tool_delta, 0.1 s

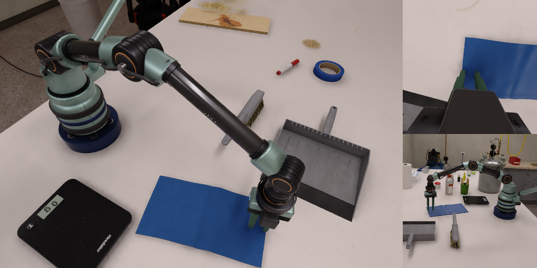R 141 564 190, 1 100 0, -97 1 25, 22. Camera 1494, 1 77 63, 100 -1 0

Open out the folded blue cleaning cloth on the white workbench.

R501499506
